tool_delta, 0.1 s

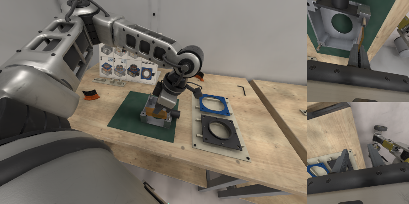R 402 224 28, 0 100 0, -27 0 -96, 48. L 14 299 255, -33 94 9, -26 0 -96, 3. Base. Head 35 45. Camera 401, 0 71 71, 100 0 0

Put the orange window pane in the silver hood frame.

R500500500 L502500506500500500497 B500500500 E500500
